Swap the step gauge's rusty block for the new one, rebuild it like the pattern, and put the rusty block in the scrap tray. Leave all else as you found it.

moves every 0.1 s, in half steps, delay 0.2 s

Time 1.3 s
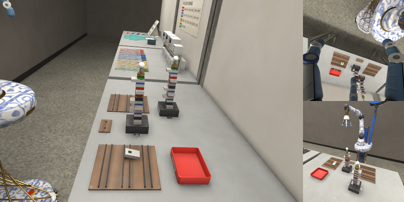C525 R390513382500600501506499600142t500418647i571541647m429541647e322475419

hold
B502499501
B508497503
B517494506
B525492509
B532490512
B538487515
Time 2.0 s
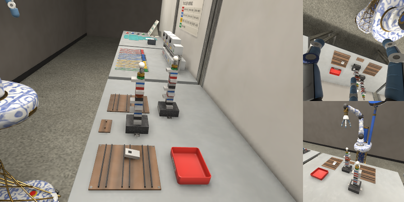C525 R397513381500600501504499600142t500418647i571541647m429541647e329475416

B543485516
B547485517
B548485518
B548485518
B545485517
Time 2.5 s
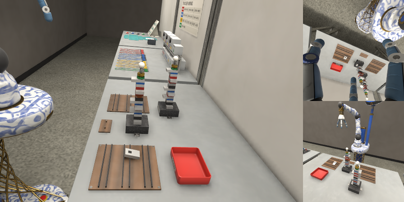C525 R423513377500600501498499600142t500418647i571541647m429541647e352475408

B542486516
B537487514
B531490511
B523492509
B515495506
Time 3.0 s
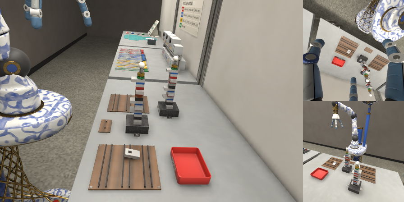C525 R446513374499600501493499600142t500418647i571541647m429541647e374475402

hold
hold
hold
hold
hold
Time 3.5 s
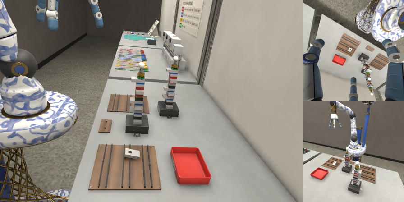C525 R450513374500600501492499600142t500418647i571541647m429541647e378475401

hold
hold
hold
R511522503498524501500t500503500i498499500m502499500
R521546509497552499500t500508500i493496500m507496500
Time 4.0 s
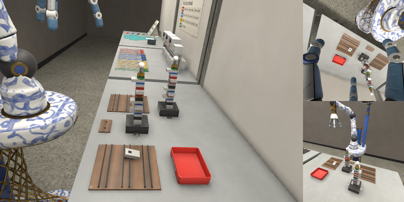C525 R451513374499600501494499600142t500418647i571541647m429541647e378475401

R535572515496576500500t500512500i490494500m510494500
R542590518494590501500t500510500i491495500m509495500
R549602519493594504500t500508500i491495500m509495500
R550606521495588503500t500506500i491495500m509495500
R550608521495578503500t500505500i491495500m509495500
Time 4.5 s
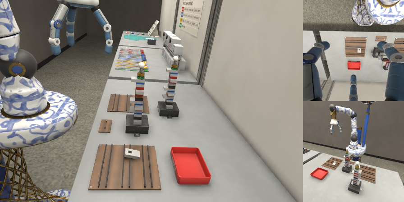C525 R460535379495600497563506578117t500433647i557533647m443533647e385473408

R550608521495568503500t500506500i491495500m509495500
R550608521496558505500t500507500i491495500m509495500
R552608520496550505500t500507500i491494500m509494500
R552608520496542505500t500508500i491494500m509494500
R550608521498534505500t500508500i490494500m510494500
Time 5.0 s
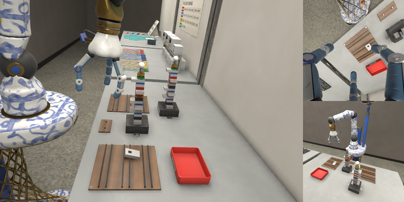C525 R473564384487599497594513532089t500443647i544525647m456525647e409474418

R550608521500528504500t500508500i490494500m510494500e606544536
R550608521500522504500t500508500i489494500m511494500
R551608522498514505500t500510500i489494500m511494500
R550608521498508505500t500512499i495497499m505497499
R549606519500506504500t500512499i494497499m505497499
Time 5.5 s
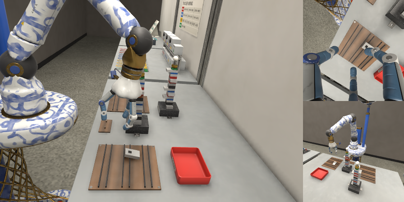C525 R484590389481598498597520512060t500455647i530517647m470517647e437487426

R544598517499502503500t500512500m504498500
R530580513501500502500t500504499i493496498m508496498
R515558510t500516494i476486489m524486489
R505530504t500503500i500500501m500500501
R501510502t500511497i491495496m509495496
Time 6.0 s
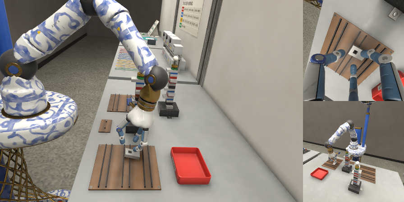C525 R493613393476597499597524508021t500475643i513508642m487508642e454502428

Rt500496503i512507505m488507505
Rt500496502
hold
hold
Rt500496500i505503500m495503500
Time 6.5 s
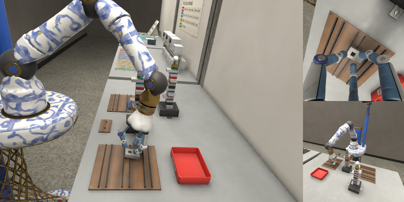C525 R493614393477597499597523509038t500472646i523513646m477513646e454502428

Ri504502500
Rt500497500
hold
R499504498
R496512497497502499500
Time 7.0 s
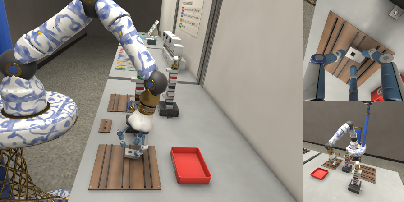C525 R493614393477597499597523509047t500469646i527516646m473516646e454502428

R493518499
R493520499
R495522498
R495520498
R496514500
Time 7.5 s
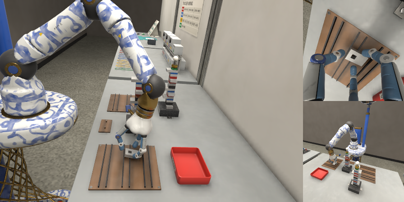C525 R492618392477597498597523508047t500469646i527516646m473516646e455504428

R497506499
hold
hold
hold
R500502500499502498500t500505500i496498500m504497500
Rt500511500i491495500m509495500
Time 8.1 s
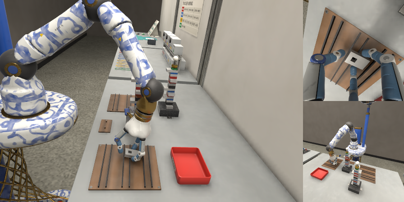C525 R491620392477597498597523508047t500469646i527516646m473516646e456504427

Rt500511500i490494500m510494500
Rt500512500i493496500m507496500
Rt500501499i496498498m504498498
Rt500504497i491496495m509496495
Rt500506496i486493493m514493493
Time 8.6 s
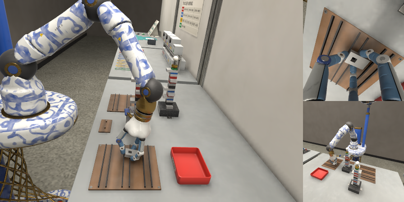C525 R491621392478598497597522507033t500479647i523513648m477513648e456504428

hold
Rt500506497i486495494m514495494
hold
R498492501
R500484500500498500500
R503474501501488497500e487486509
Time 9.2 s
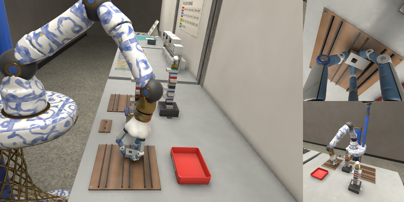C525 R491620392478598497597522507032t500479645i522512646m478512646e456504428

R509468504500472496500e481480511
R516474509501446493500e479476503
R522488511504426491500e481478494
R526496511506416490500
R529498512506414490500i485496494m514496494
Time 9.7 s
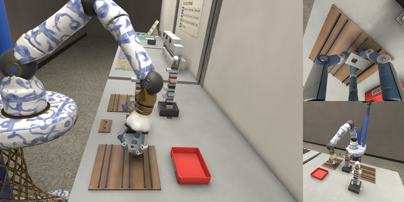C525 R494615394485599492589517542032t500479645i522512646m478512646e451499428

R527498512509414491500
R526498511510414493500
R527498508511414494500
R527502508511416496500
R523508508510428497500
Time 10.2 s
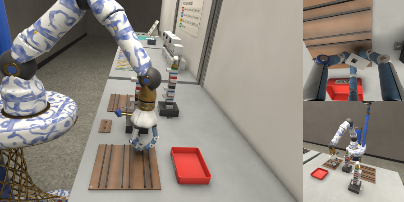C525 R501615396497600493541508591032t500479645i522512646m477512646e449496420

R517512507508446498500
R509508504506470499500
R503504501
R500500500t500504498i485496494m515496494
R500498500500500500500
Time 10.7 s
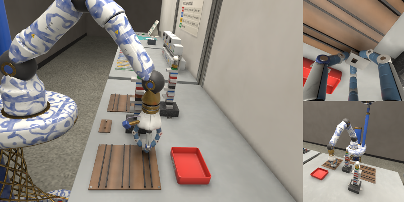C525 R506617398500600499493501600032t500479645i522512646m477512646e450497413

R499500498
R499508498504500500500t500504499m515497494
R496518497507500501500
R498518496
R499514498503498501500
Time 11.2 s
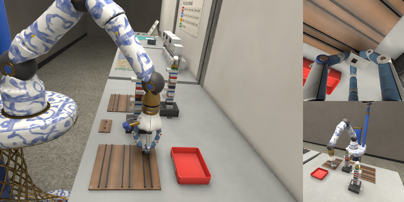C525 R506619398500600502493498600032t500479645i522512646m477512646e451498411

R500508500
R500502500500500500500
Rt500503499i485497494
hold
R499500498t500502499i489497496m511497496
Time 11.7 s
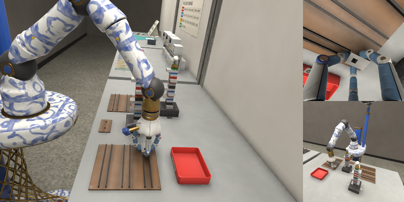C525 R505622398499600503492497600032t500479645i522512646m477513646e452499410

Rt500501500i496499499m504499499
R500502500t500499500i501500500m499500500
Rm499501500
Rt500498500i501501500m499501500
Rt500497500i502502500m498502500
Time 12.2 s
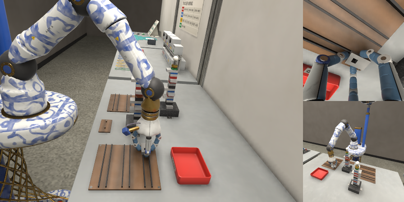C525 R506622398499600503492497600035t500478645i524513647m476513646e452500410

R500494500t500493500i504503500m496503500
R500476500t500493501i504503500m496503500
R499452503500502500500t500494501i502502500m498501500e478476514
R501428511500512500500
R505408522500524500500t500498500
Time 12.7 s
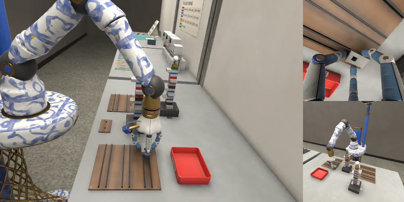C525 R505617398499600503493497600047t500470646i528516647m472516647e450497411

R508400532498534501500
R508398539498540501500t500499500
R510396543498544501500
R511396542498546501500
R511396542501546502500
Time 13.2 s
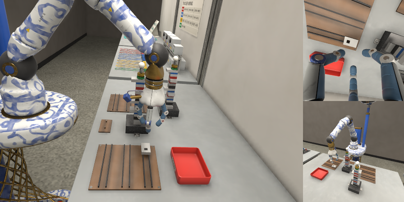C525 R508588407501600501527498596048t500468646i528516647m472516647e438487419

R510398543501544502500
R506398545499544503500
R502400549499548503500
R494404556500550500500
R483412564500552500500
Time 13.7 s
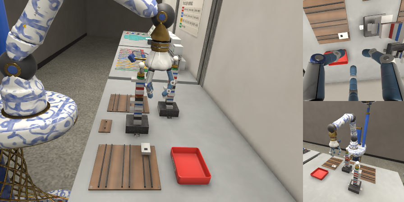C525 R509562419501600501564499576048t500468646i528516647m472516647e430482424

R467426573501552502500
R453446578499552503500
R444476576499546503500
R442502570501538502500
R460524544501524502500
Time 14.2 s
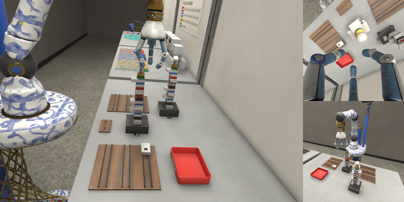C525 R498548438501600499591500541048t500468646i528516647m472516647e419478428

R480534522501512502500
R495524507
R499508503
R500500500
hold
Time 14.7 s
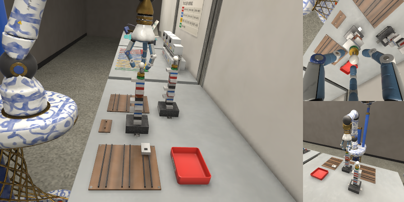C525 R494553443500600499594500533048t500468646i528516647m472516647e415477429

Rt500502500i497498500m503499500
R502500499t500508500i493495500m507496500
R503500501t500512500i489494500m510495500
R503500501501500502500t500512500i489494500m510494500
Rt500512500i489494500m511494500
Rt500503499i496497498m504498498
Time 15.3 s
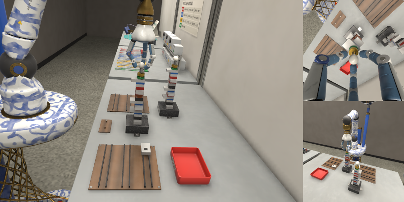C525 R495553443499600500594501533024t500481647i517510647m482510647e416477429

Rt500511494i485491491m515491491
Rt500522486i472484478m528484479
Rt500526484i469482475m531482476
Rt500520489i475486483m525486483
Ri476486483
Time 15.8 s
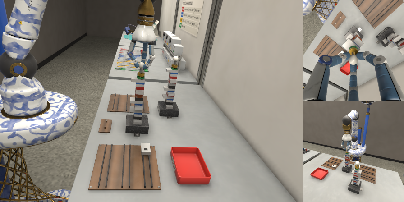C525 R495553443499600500594501533018t500483645i514508646m484509645e416477429

hold
R500496500m525485483
R500486500
R500474500
R499468498
R497468499500502500500
R485474501500514500500
R468488504500528500500
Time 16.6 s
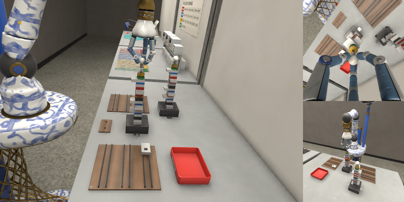C525 R495548443499600500594501533018t500483645i514508645m484509645e415477428

R448528505500544500500
R435566506500556500500t500521488i474485481m526484481
R430586509500562500500t500523486i471483478m529482478
R431590508500562500500t500526483i469482474m532481474
R436594508500564500500t500527483i467481473m533480473
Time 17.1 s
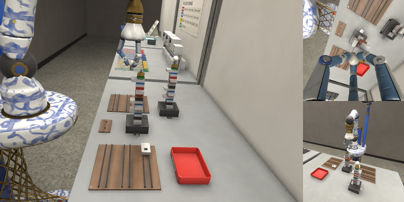C525 R479560445500600500599500486018t500483645i514508645m484509645e405474424

R442596507502564499500
R448600505502564499500
R455604504501564502500
R462608505501564502500
R469608506502564499500e540512544
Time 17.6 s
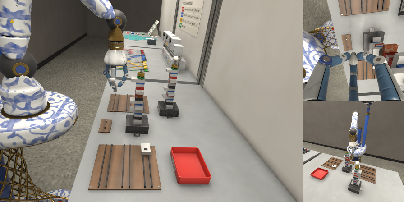C525 R465587446499600500575500434018t500484645i514509645m484509645e404474425

R474606503502558499500
R479598503500550500500
R487578500500536500500
R492554502502522499500
R496528500502510499500
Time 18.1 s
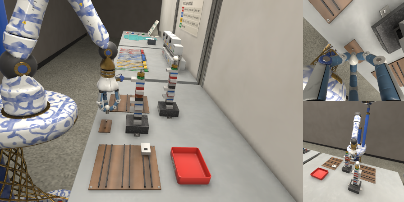C525 R460610446499600499541500409018t500484645i513509645m484509645e417479438

hold
R500500500t500524485i471482476m531481475
Rt500519490i477485484m525485483
Rt500518490
R503502501i477486484
R503506501
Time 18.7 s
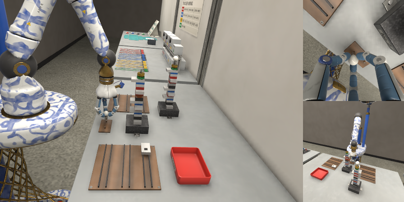C525 R459614446499600500537500407018t500483645i514508645m484509645e420480439

R503510501
R500512500
R500508500
Rt500521488i475485483m526484482
Rt500524486i472484479m529483478
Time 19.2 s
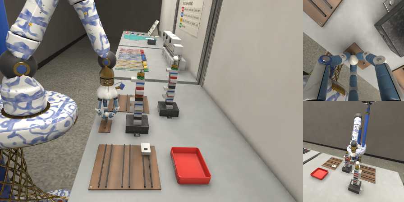C525 R459616447499600500537500407018t500483645i514508645m484509645e422481440

Rt500526484i469482476m532481475
Rt500527483i468481474m533480473
R500498500
R500494500
Rt500525485i471482477m531482476
R499496498t500519489i477486484m525485483
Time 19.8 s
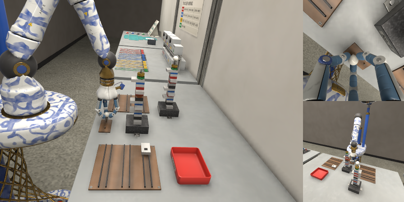C525 R459616447499600500537500407018t500483645i514508645m484509645e421481440

Ri477486485m524485484
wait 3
R499502498
R499506498
R499510498
hold
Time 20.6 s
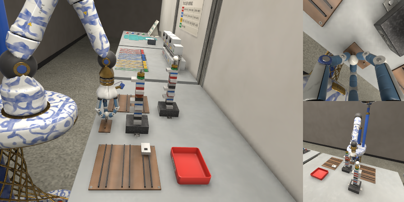C525 R459616446499600500537500407018t500483645i514508645m484509645e422481440

Rt500522487i474484481m527483480
Rt500525485i471483477m530482476
Rt500527483i468481474m533480473
hold
R502498499
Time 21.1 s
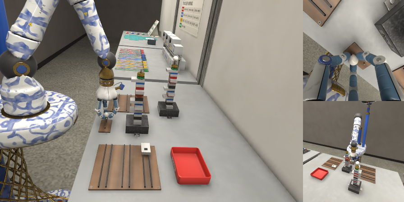C525 R459616446499600500537500407017t500483645i514508645m484508645e422481440

R502494499
R500494500t500525484i471483477m531482476
Rt500520489i477486484m525485483
Ri478487485m524485484
hold
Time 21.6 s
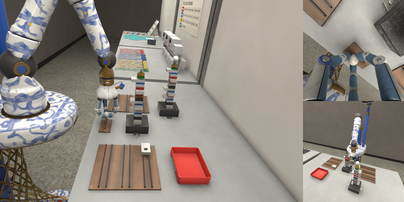C525 R459615446499600500537500407018t500483645i514508645m484509645e421481440

R499500498t500519489
hold
R498500496
R499504498
R499508498
R500508500
hold
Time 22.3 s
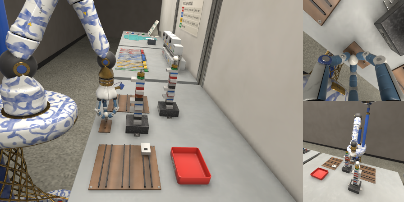C525 R459616446499600500537500407018t500483645i514508645m484508645e422481440

hold
hold
R500504500t500510495i488493494m513492493
R500508500t500501500i499500500m501500500
R500506500t500499500i501500500m499500500
Rt500499500i501501500m499500500
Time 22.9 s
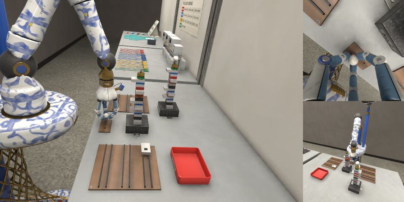C525 R459617446499600500537500407019t500482645i514508645m484509645e423482440

Rt500498499i501501499m499500499
Rt500498499i502501499m498501499
Rt500494500i506504500m495503500
Rt500494501
Ri505503501m497503501
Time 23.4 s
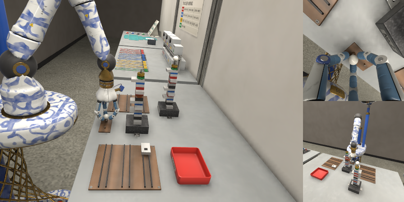C525 R459618446499600500537500407027t500478645i518510645m480510645e423482440

Rt500498501
Rm499501501
R500496500
R500470500500502500500
R504440498500506500500
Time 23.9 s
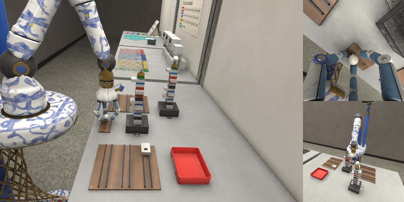C525 R459617446499600500536500407037t500473646i523513646m477513647e423482440

R511412496499524498500
R522396495500544500500
R531386494500556500500
R536382494498564501500
R536382494498566501500
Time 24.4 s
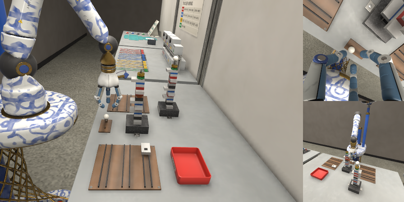C525 R464592445500600501505501400037t500473646i523513646m476513647e407475430

R537384496498568501500
R538386495498570501500
R545388496500572500500
R561398494500576500500
R576414493499580503500
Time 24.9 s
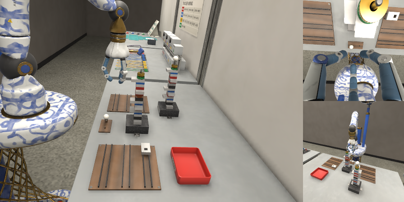C525 R475562444501600501445501417037t500473646i523513646m476513647e400473422

R589460492499574503500
R591506491500562500500
R566536491500540500500
R532544496500518500500
R510530497
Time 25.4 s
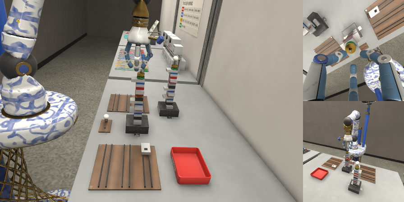C525 R494559442499600500411499455037t500473646i523513646m476513647e414477434

hold
hold
hold
R501500502499500498500t500502500i499499501m503499500
Rt500508500i494496500m508496500
R501500502t500511500i490494500m511494500
